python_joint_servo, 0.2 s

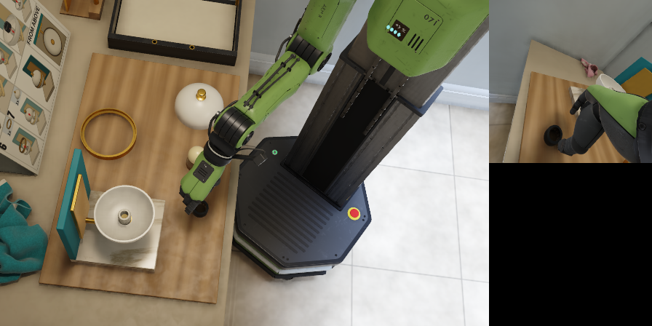R joints -3 0 102 -63 0, 472 -158 89, 0 0 -100, 100 -1 0, 36, tips 15 12 124, 15 82 125, 6 44 74, -10 40 66. Torso joints 883. Base. Camera 898 66 1357, -41 -14 -90, -61 78 15
arm.servo_j([-0.048, 0.007, 1.787, -1.092, 0.008])
arm.gripper.move(0.036)
arm.move_thumb(0.015, 0.012, 0.124)
arm.move_index(0.015, 0.082, 0.125)
arm.move_middle(0.006, 0.044, 0.074)
arm.move_ring(-0.010, 0.040, 0.066)
torso.move(0.883)
base.move(0.000, 0.000, 0.000)

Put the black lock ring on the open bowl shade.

arm.servo_j([-0.062, 0.003, 1.725, -1.015, 0.002])
arm.move_thumb(0.015, 0.011, 0.124)
arm.move_middle(0.006, 0.044, 0.075)
